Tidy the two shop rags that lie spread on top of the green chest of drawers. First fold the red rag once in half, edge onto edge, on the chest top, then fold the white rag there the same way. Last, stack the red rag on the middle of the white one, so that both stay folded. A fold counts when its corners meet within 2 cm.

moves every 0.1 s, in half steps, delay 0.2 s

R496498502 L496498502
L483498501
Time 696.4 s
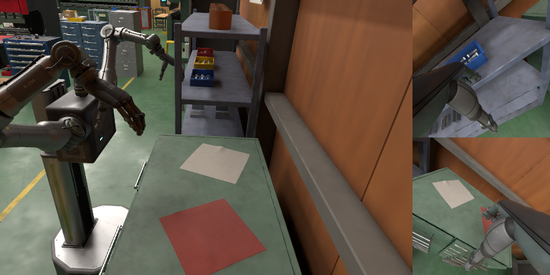C528 R436597443500600500600500498114t518487647i525624648m505625649r485625645l467623622e347592414 L450622674500600500400500502114t518513647i525376648m505376649r485375645l467377622e348567716

L461498503
R496498502 L444500502
L438500505
L446502503
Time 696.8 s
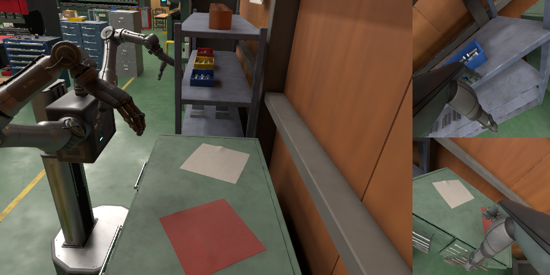C528 R436597442500600500600500498114t518487647i525624648m505625649r485625645l467623622e347592414 L447622674500600500400500502114t518513647i525376648m505375649r485375645l467377622e347570719

L466502503
hold
hold
hold
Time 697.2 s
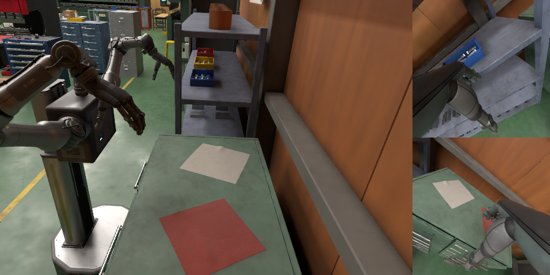C528 R436597443500600500600500498114t518487647i525624648m505625649r485625645l467623622e347592414 L439622674501600499400501502114t518513647i525376648m505375649r485375645l467377622e352589733

hold
hold
hold
L496498502
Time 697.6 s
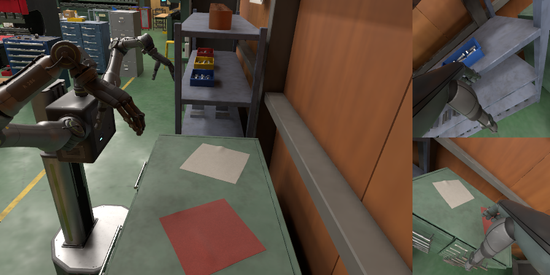C528 R436597443500600500600500498114t518487647i525624648m505625649r485625645l467623622e347592414 L439622674500600500400500502114t518513647i525376648m505375649r485375645l467377622e353589734

L495498503
L493498503
hold
hold
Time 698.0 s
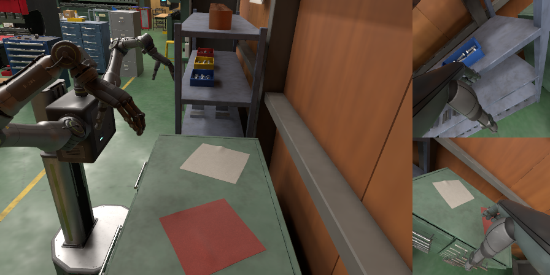C528 R436597443500600500600500498114t518487647i525624648m505625649r485625645l467623622e347592414 L439622674500600500400500502114t518513647i525376648m505375649r485375645l467377622e353590734

hold
hold
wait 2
Ri501500500m501500500r500485501l500496502
Ri502500500m502500500r500454492l503468508
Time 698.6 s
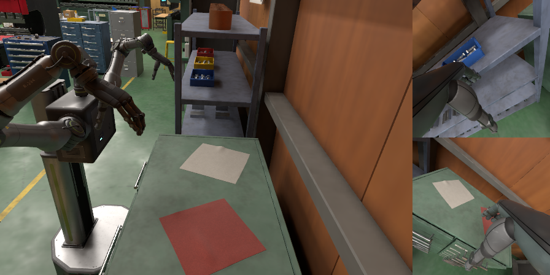C528 R436597443500600500600500498114t518487647i525624648m505625649r485625645l467623622e347592414 L438622674500600500400500502114t518513647i525376648m505375649r485375645l467377622e355593735

Ri503500500m502500500r502429461l507434492
Rm502500500r503443441l508431457
Rr503474450l505461444
Rr501495477l501491463
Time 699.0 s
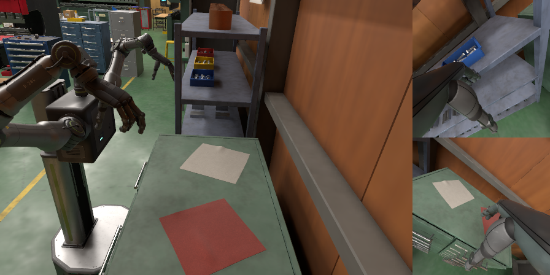C528 R436597443500600500600500498114t518487647i528624649m507625649r486560620l472568623e347592414 L438622675500600500400500502114t518513647i525376648m505375649r485375645l467377622e355593735

hold
Rr500500497l501500498
R497496499r500500497l501500498e502500499 L498496501e499496498
R497490499l501500498e502492499 L498490501e499488498
R496480500r500500498l500500498e502482499 L498478501e499478498
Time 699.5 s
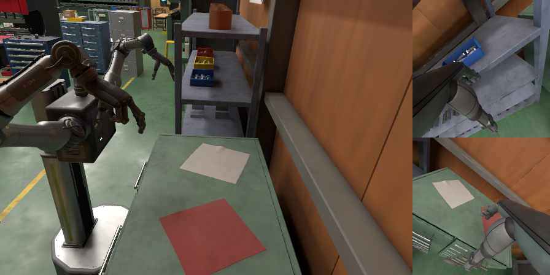C528 R436597443500600500600500498114t518487647i528624648m508625649r488547583l475545575e347592414 L438622675500600500400500502114t518513647i525376648m505375649r485375645l467377622e355593735

R496468502e500470500 L496468502e500468500
R496456502r500501498l500501499e500458500 L496456502e500458500
R496446502l500501499e494440505 L496446502e494442496
R498436501l500501499e483422515 L498438501e482424486
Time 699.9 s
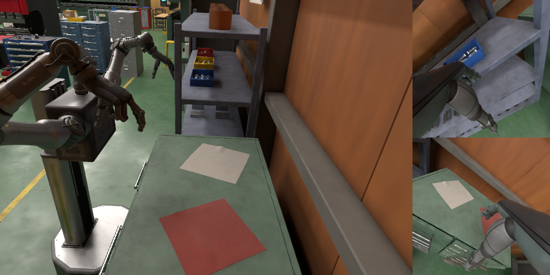C528 R436594443500600500600500498114t518487647i528624648m508625649r488547580l475545572e347589414 L439620675500600500400500502114t518513647i525376648m505375649r485375645l467377622e355590735

R498432501e477412522 L498432501e475414481
R497436499e486424513 L496436500e483424488
R496438500e491432509 L496438500e489434492
R498444501e500448500 L498446501e500446500
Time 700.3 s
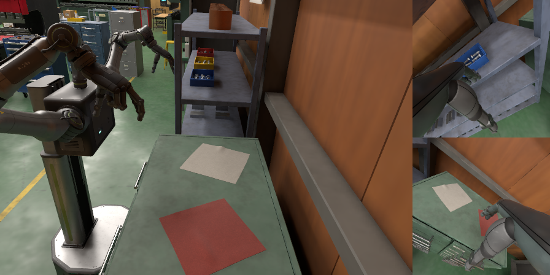C528 R436584443500600500600500498114t518487647i528624648m508625649r488548579l475546571e344577416 L439610675500600500400500502114t518513647i525376648m505375649r485375645l467377622e352578734

R498446501e502448499 L500446500e501448502
R498444501e502446499 L498446501e501446502
R498442501e498442501 L496444502e499442498
R496444500e502446499 L496444502e501446502
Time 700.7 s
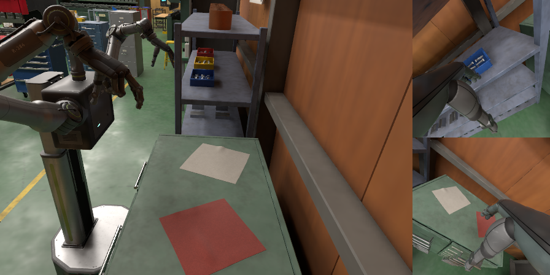C528 R436575443500600500600500498114t518487647i528624648m508625649r488548579l475546571e344567417 L439600675500600500400500502114t518513647i525376648m505375649r485375645l467377622e351568733

R496444500e498444501 L496444500e499444498
R496446500e500448500 L496446500e500446500
R498446501e500446500 L498448501e500446500
R498446501e500446500 L496446502e500446500
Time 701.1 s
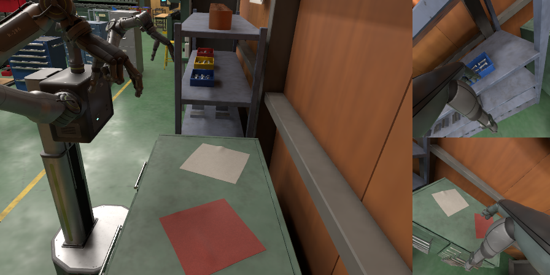C528 R436565443500600500600500498114t518487647i528624648m508625649r488548579l475546571e344558417 L438591675500600500400500502114t518513647i525376648m505375649r485375645l467377622e351559733

R498446501e502448499 L498446501e503448501
R496444502e502446499 L496444502e500446500
R496444500e502446499 L496444502e501446502
R496444500e500444500 L496444502e500444500
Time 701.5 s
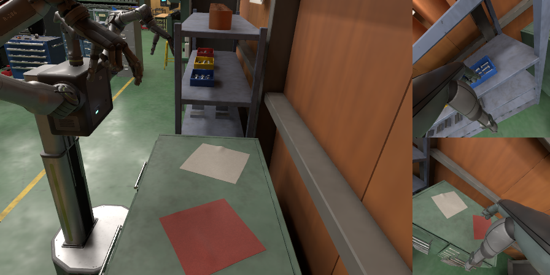C528 R436556443500600500600500498114t518487647i528624648m508625649r488548579l475546571e344549417 L439582675500600500400500502114t518513647i525376648m505375649r485375645l467377622e351550733

R496446500e500446500 L496446502e500446500
R496446502e500446500 L498448501e500446500
R496446502e500446500 L498446501e500446500
R498444501e499442503 L496444502e497442499
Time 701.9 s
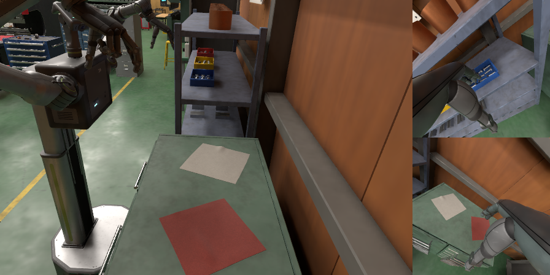C528 R436547443500600500600500498114t518487647i528624648m508625649r488548579l475546571e344540416 L439573675500600500400500502114t518513647i525376648m505375649r485375645l467377622e352541733

R497444499e499442503 L496444502e497442499
R496444500e499442503 L496444500e497444499
R496446500e502448499 L496446500e503448501
R496450502e511462490 L496452502e511460508
